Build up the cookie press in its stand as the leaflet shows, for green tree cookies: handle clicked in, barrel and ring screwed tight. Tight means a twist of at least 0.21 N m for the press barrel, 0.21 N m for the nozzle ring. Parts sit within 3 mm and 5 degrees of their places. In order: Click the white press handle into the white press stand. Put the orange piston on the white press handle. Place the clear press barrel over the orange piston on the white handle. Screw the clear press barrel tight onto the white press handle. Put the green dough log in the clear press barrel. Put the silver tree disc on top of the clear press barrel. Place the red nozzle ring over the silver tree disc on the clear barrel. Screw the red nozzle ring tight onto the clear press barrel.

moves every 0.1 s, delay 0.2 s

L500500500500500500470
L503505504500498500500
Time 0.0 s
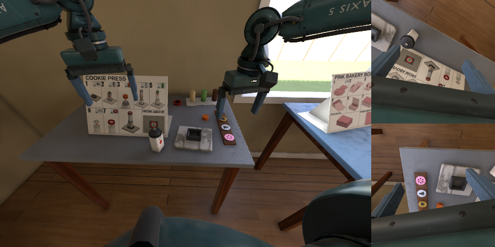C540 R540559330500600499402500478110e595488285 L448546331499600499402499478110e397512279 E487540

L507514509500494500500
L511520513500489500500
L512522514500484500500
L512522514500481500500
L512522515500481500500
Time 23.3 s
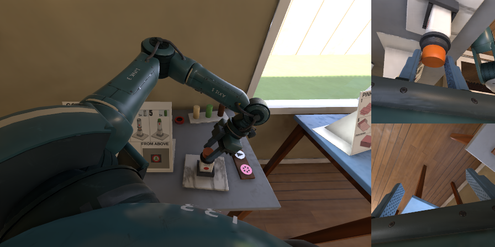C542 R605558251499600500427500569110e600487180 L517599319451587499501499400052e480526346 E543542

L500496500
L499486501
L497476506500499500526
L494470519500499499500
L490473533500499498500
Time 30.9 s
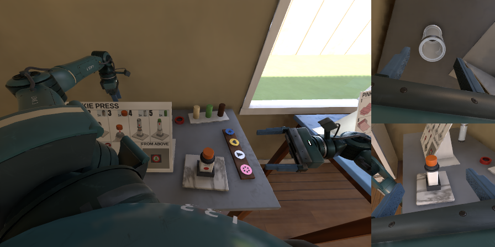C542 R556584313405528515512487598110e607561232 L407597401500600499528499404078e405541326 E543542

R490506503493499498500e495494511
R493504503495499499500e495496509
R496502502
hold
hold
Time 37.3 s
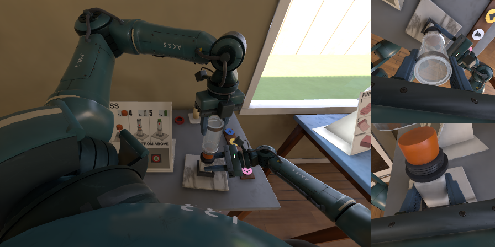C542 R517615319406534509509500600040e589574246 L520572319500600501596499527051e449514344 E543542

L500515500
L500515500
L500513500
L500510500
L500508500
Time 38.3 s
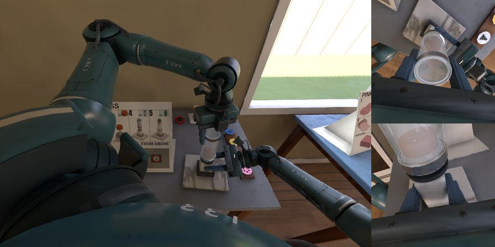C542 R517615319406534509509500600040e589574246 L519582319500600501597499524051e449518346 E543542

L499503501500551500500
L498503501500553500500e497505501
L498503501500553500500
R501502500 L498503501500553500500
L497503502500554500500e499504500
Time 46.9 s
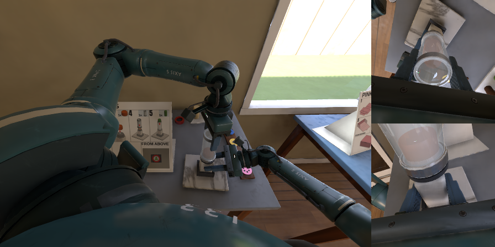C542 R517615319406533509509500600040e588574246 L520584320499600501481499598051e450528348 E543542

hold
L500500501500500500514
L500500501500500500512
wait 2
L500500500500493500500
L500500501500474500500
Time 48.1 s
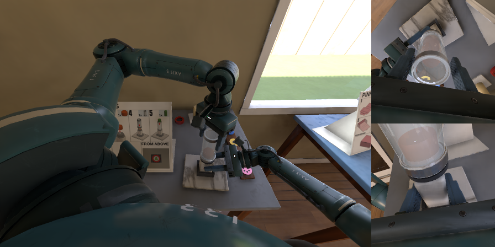C542 R517615319406534509509500600040e589574246 L520583321499600500425499566063e449527348 E543542

L500500500500445500500e500495499
L500500500500446499500
L500500500500446499500
L500500501500446500500e500495499
L500500501500445500500
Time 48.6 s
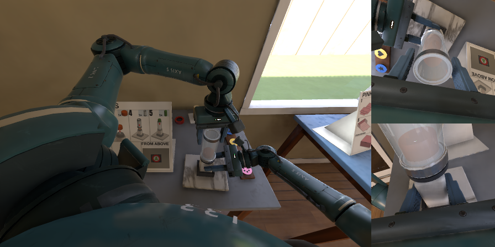C542 R517615319406534509509500600040e589574246 L519583321500600499404500471063e449526348 E543542

L501500500500445500500
L500500500500445500500
L500500500500445500500e500495499
L500500500500445500500
L500500500500446500500
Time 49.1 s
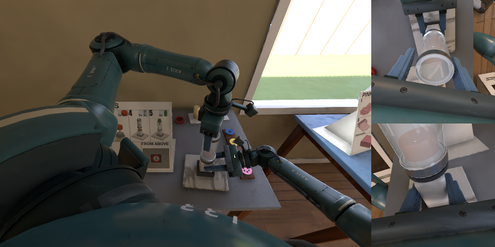C542 R517615319406534509509500600040e589574246 L518583320501600499476499403063e449524347 E543542

L500501500500446500500e500495499
L500501500500444500500
L501500500500446500500
L501500501500451500500
L500500501500463500500
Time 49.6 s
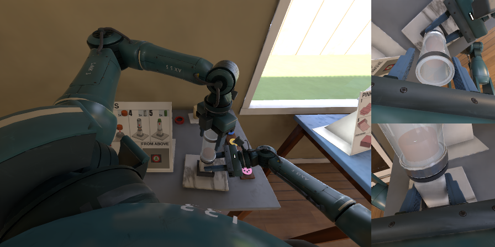C542 R517615319406534509509500600040e589574246 L518584319501600500571499429063e449522347 E543542

L499500500500477500500
L500501500500489500500
L500501500
Le500496499
L500500500500501500484
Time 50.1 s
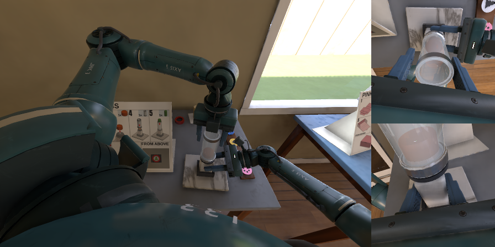C542 R517615319406534509509500600040e589574246 L519584319501600501596499471063e449522347 E543542

hold
hold
hold
L498500501500507500500
L498500501500525500500
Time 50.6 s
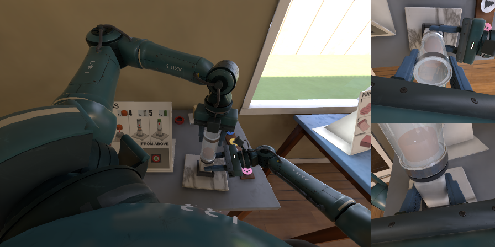C542 R517615319406534509509500600040e588574246 L519584319501600501595499470051e449520347 E543542

L498500501500542500500
L498500501500551500500
L498500501500553500500e499502500
L498500501500553500500
L498500502500553500500
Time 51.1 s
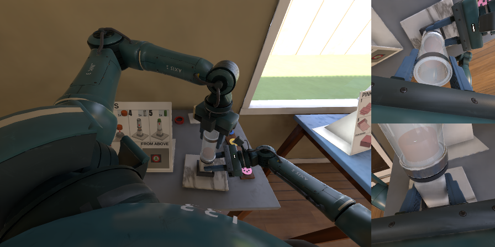C542 R516615319406533509509500600040e588574246 L519584319501600500560499420051e449522347 E543542

L498500502500553500500
L498500502500554500500e499502500
L498500502500554500500
L498500503500554500500
L498500503500554500500
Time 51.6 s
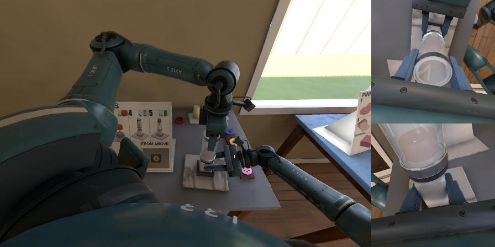C542 R517615319406533509509500600040e588574247 L519584320501600499466499406051e450524348 E543542

L498500503501554500500e498502500
L498500503501554500500
L498500504500553500500
L499500504500554500500
L499501503501554500500e497502501
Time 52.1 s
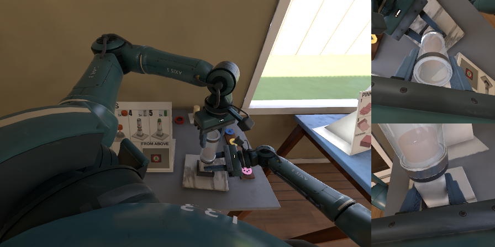C542 R517615319406533509509500600040e588574247 L519584320499600499403499477051e450526348 E543542

L499501503501554500500
L499501503500553500500
L500501504500554500500e499502500
L500501503500550500500
L500501503500538500500
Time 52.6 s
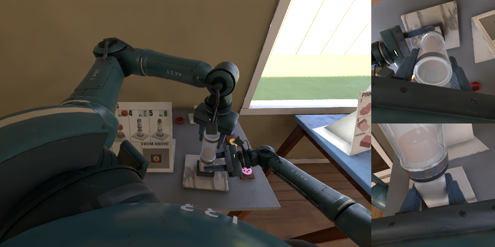C542 R517615319406533509509500600040e588574247 L520584320499600500427499568051e450528348 E543542

L499501503500525500500
L498501502501513500500
R501502500 L498501502
L498501502500502500500
hold
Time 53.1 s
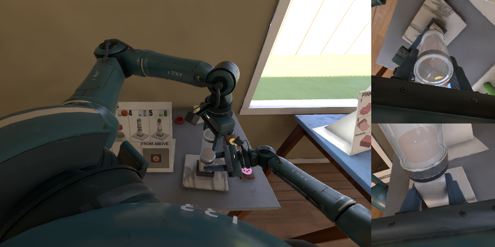C542 R516615319406533509510500600040e588574246 L520584320499600500466499594051e450528348 E543542

L500500501500500500500
hold
hold
hold
L500500500
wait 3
L500500500500500500514
L500500500500500500512
hold
hold
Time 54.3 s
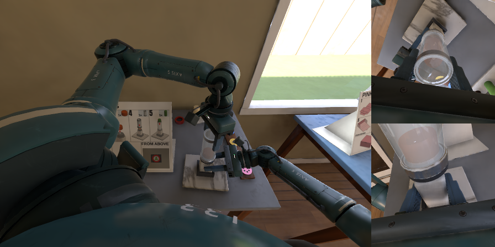C542 R517615319406533509510500600040e589574246 L521584320499600501466499594059e450528348 E543542

L500499501
L499490502500501500500
R501502500500500499522 L498477503
L499465505500500500503
L500460510500499500500
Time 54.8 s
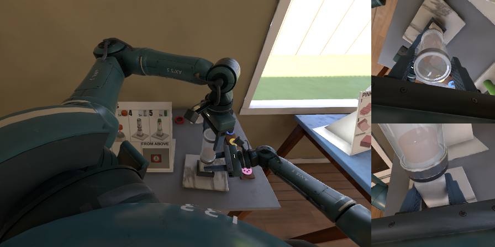C542 R517615319406534510510500599045e589574246 L520579321499600501467499594063e449527348 E543542

L503473525500495499496
L506491542501489498500e492498498
L508506552502485497500
R501500500 L509512554503483496500
R509499499 L509515552503483496500
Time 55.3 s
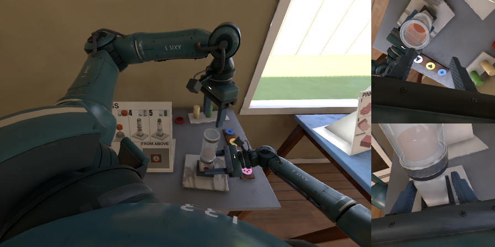C542 R517615319406534509510500600062e589574246 L522569337502600502454499589062e446524347 E543542

R519499498 L510517552503482496500
R531500498 L510519552503482496500
R540499496 L511519551504482496500
R542494490 L511519551505482497500
R541488482 L511520552505482497500e517504503
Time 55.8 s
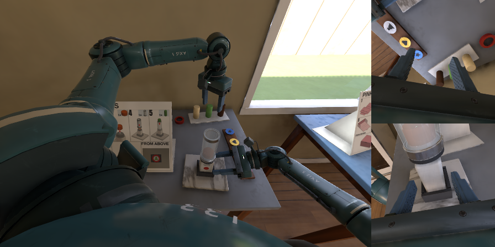C542 R529615318406534509510500600062e593573243 L527577365508599508428500569062e448529348 E543542

R532482474 L510519551504483497500
R524478470 L508518551505483497500
R519475467 L508520551505482498500
R515474466e525484467 L508523550505483498500
R515474466e522483467 L508525547505485498500
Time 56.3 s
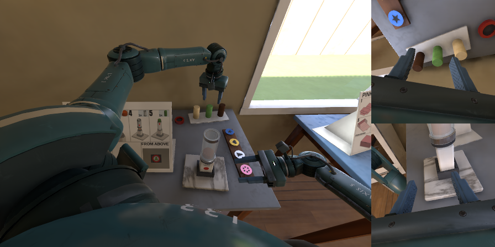C542 R545605304407534510510500599062e607567227 L532587393507598518409499542062e459533349 E543542

R514475467e518485468 L507526543504487499500
R512479473e513488473 L505527529503492499500
R509486481e508491481 L503525514
R505492489 L501516505
L501507501501500500500
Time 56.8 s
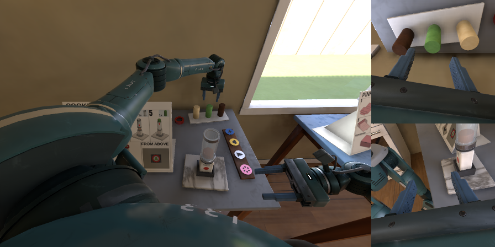C542 R552593288407534510510500599062e616560211 L535601411505597524403500524062e474540348 E543542

hold
hold
hold
hold
L501507503
L502514505
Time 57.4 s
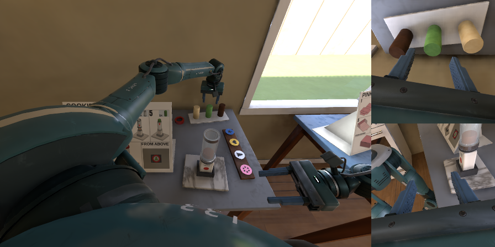C542 R553593287406534509510500600062e616560211 L535602411505597525403499524062e474541348 E543542

L502520506
L501521506
L502517504
L502511502
L501505501
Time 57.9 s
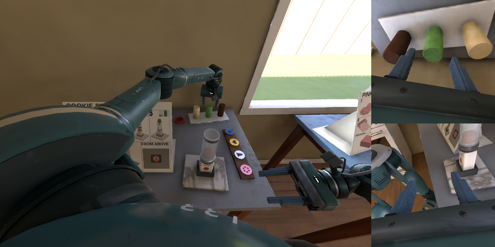C542 R553593287406534509510500600062e616560211 L536611414505597524403499524062e480546347 E543542

hold
hold
L500500500500500500469
hold
hold
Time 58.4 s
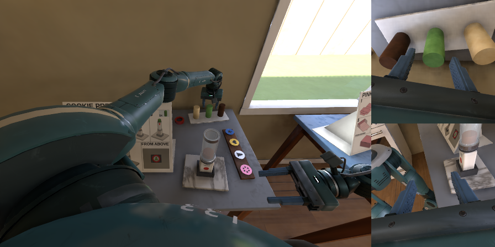C542 R553593287406534509510500600062e616560211 L536613414505597525403499524058e481547346 E543542

hold
hold
hold
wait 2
L500488501
L500474501
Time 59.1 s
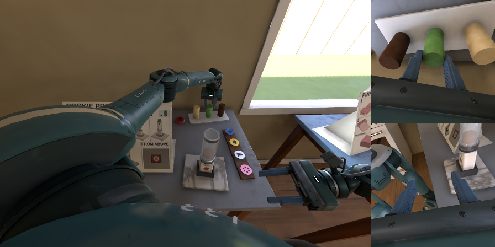C542 R553593287406534509510500600062e616560211 L536613414505597525403499524037e481547346 E543542

L499460499
L498452494
L497453482
L495458471
L494464463
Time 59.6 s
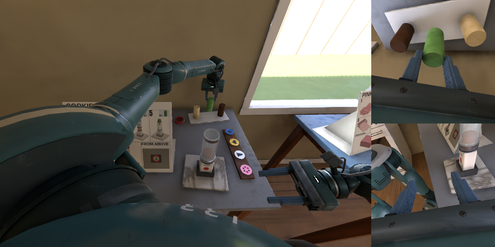C542 R553593287406534509510500600062e616560211 L536595412506597525403499524037e474536348 E543542

L494468458
L494472456
L492473454
L492475453e479486497
L492477453e481487496
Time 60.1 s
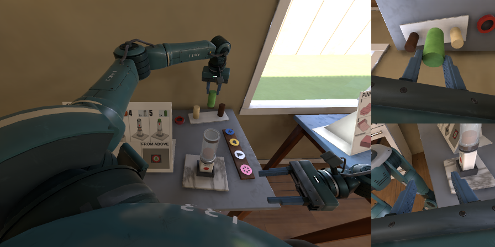C542 R553593287406534509510500600062e616560211 L532577391506597525403499524037e457528349 E543542

L492478452e485488496
L493477451
L493478450
L492479448
R500500500 L492479449
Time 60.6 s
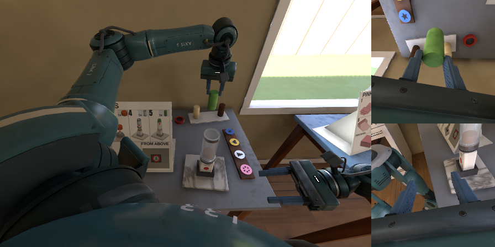C542 R553592287406534509510500600062e616559211 L527562363506597525403499524037e449521347 E543542

L493479449
L492480448
L491482449
L491484450e507482495
L491489452e508481494
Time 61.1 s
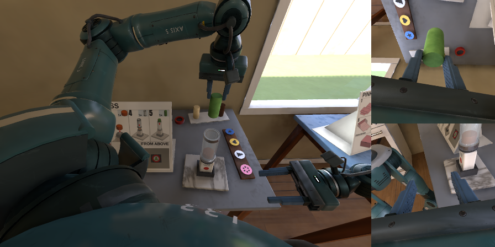C542 R553592287406534509510500600062e616559211 L523552338506597525403499524037e449515345 E543542

L493500465
L497510483
L500510494
hold
hold
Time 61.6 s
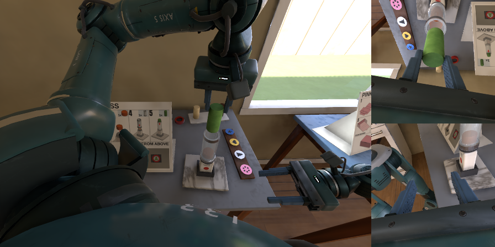C542 R553593287406534509510500600062e616559211 L519552321505597525403499524037e452511344 E543542

hold
L501501500
L501503500
L501509500
L500516500
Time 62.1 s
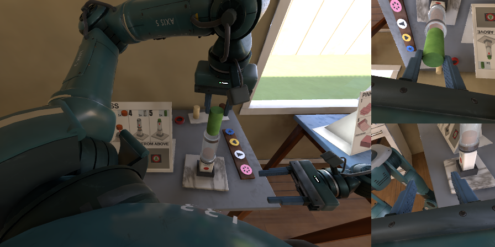C542 R553593287406534509510500600062e616559211 L520553321506597525403499524037e452511344 E543542

L500522500
L499525500
L499525500
L500525500
L500520499
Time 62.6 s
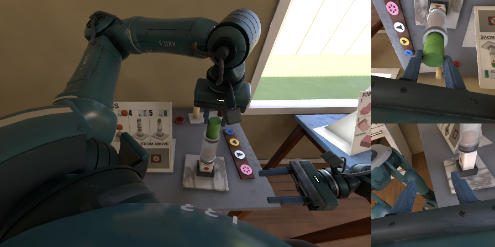C542 R553593287406534509510500600062e616559211 L520564321505597525403499524037e452516346 E543542

L500514499
L500511500
L500508500e500500500
L501504500
hold
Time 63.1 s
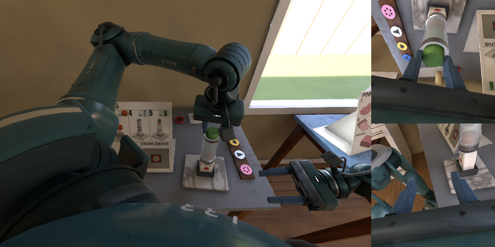C542 R553593287406534509510500600062e616559210 L520572321505597525403499524037e453519347 E543542

hold
hold
L500501500500500500514
L500501500500500500511
hold
hold
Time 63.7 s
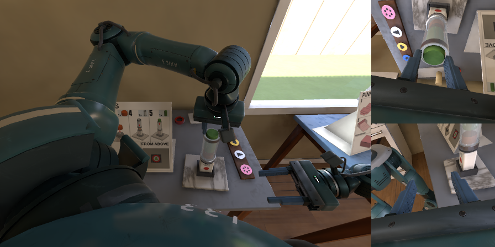C542 R553593287406534509510500600062e616559211 L520572321506597525403500524048e453519347 E543542

L500495501
L501484501500499500500
L510478505499496500516
L526482511497490501500
L537494516496485501500
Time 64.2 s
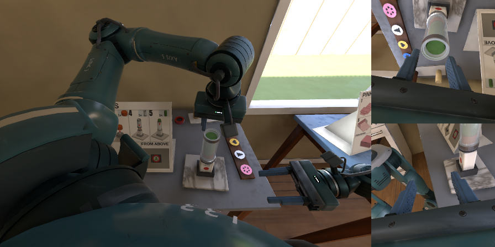C542 R553593287406534509510500600062e617559211 L522567322505597524402500522048e454517346 E543542

L541509517495483501500
L540519517495483500500e534505499
L539523518496482499500
L537527518496482499500
L535534516495482498500
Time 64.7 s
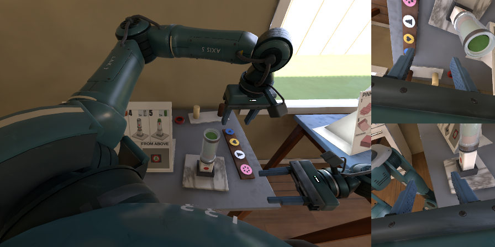C542 R553592287406534509510500600062e616559211 L542571330497599516400499491064e473517345 E543542

L531539514495482498500
L526543512496482498500
L522546510496481498500
L518547508496481497500
L512547505496482497500
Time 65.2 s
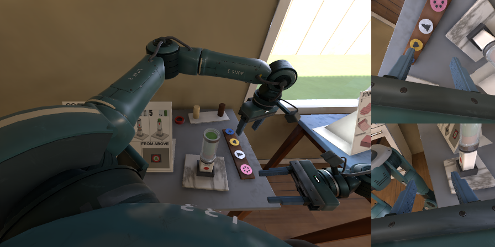C542 R553592287406534509510500600062e616559211 L558592337496600505409498458064e486529344 E543542

L508549503496483497500
L505545501497487497500
L501534500499493498500
L499521499500497499500
hold
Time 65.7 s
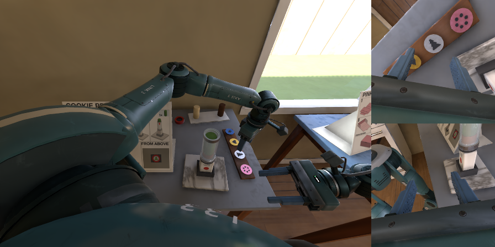C542 R553592287406534509510500600062e616559210 L562615339499600499423498436064e490542344 E543542

L500501500
hold
hold
L500507500e502500499
L500515500
L500521499
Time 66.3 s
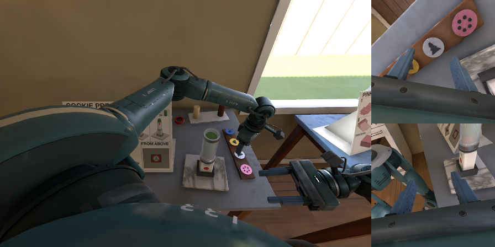C542 R553593287406534509510500600062e616560211 L561618339500600499423499436064e490544343 E543542

L499523499
L500518500
L500512500
L500505500
L500502500
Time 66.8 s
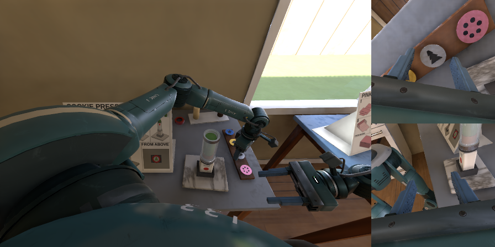C542 R553593287406534509510500600062e616560211 L561629338499600499423499436064e491549342 E543542

hold
L500500500500500500475
hold
hold
hold
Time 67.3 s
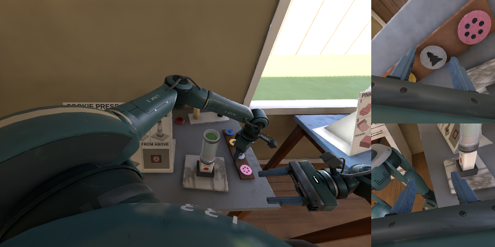C542 R553593287406534509510500600062e616560211 L561629339500600499423499436050e491549342 E543542

hold
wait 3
L500488500500499500500
L500475500500497500500
L499460500500490500500
L497452499500482500500
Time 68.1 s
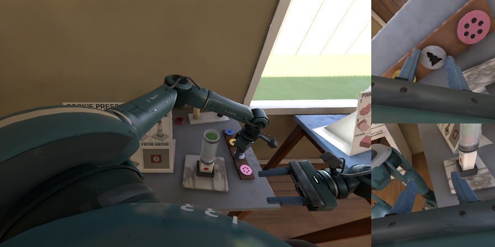C542 R553593287406534509510500600062e616560211 L561626338500600499424499435045e490547343 E543542

L495447498500476500500
L493446497500474500500
L490448496500473500500e488470502
L487450495500472500500
L481451492499472501500
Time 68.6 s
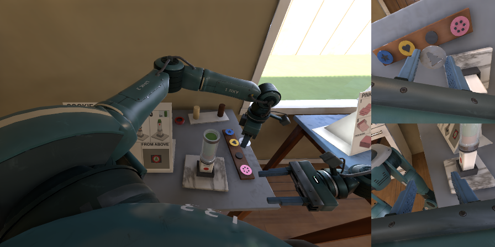C542 R553593287406534509510500600062e616560211 L559599337501600499454500411045e484532345 E543542

L475453488499472501500
L468460486500472500500
L461467484500472500500
L456476481499472501500
L454483479499473501500
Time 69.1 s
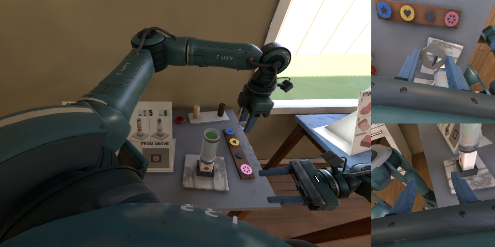C542 R553592287406534509510500600062e616559211 L545574331502600500505500400045e470519346 E543542

L452488479500474501500
L453494480500476501500e460495497
L469505485499484500500
L486515492499493500500
L496513497499498501500
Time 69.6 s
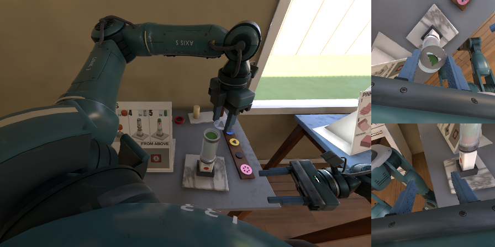C542 R553593287406534509510500600062e617559211 L521567320502600501549500413045e450517346 E543542

L499505499
hold
hold
L501503501
L501505501
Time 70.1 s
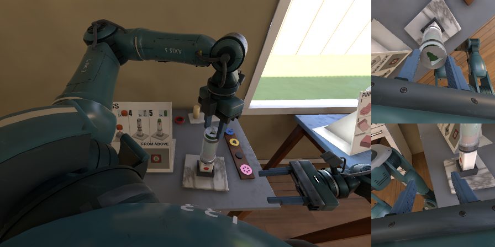C542 R553593287406534509510500600062e616560211 L519571319501600500552499415045e449519346 E543542

L500506501
L499505500
L500503500
hold
hold
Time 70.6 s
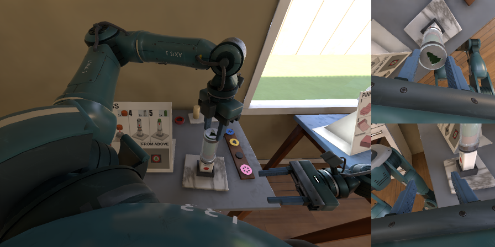C542 R553593287406534509510500600062e616559211 L519573319501600500552499415045e450520346 E543542

hold
L500501500500500500514
L500501500500500500509
hold
hold
hold
